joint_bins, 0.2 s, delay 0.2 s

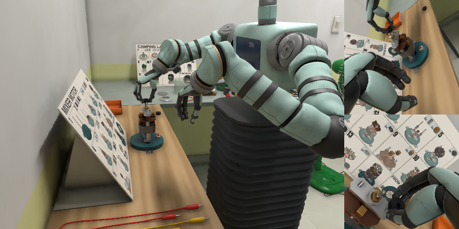R joints 72 26 -55 107 79 -127 122, 492 8 164, 0 0 -100, 100 1 0, 17, tips 13 25 104, 20 53 105, 6 55 105. L joints 24 60 2 125 119 -102 14, 401 256 187, 0 0 -100, -47 88 0, 20, tips 13 -23 104, 21 -56 106, 6 -56 106. Torso joints 230. Base. Camera 594 889 452, -21 -91 -36, -98 21 4

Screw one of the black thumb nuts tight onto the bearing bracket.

127 128 128 128 126 130 127 5 128 128 128 128 128 128 128 128 128 128 128 128 128 128 128 128 63 128 128 128 128 128 128 128 128 128 128 128 128 128
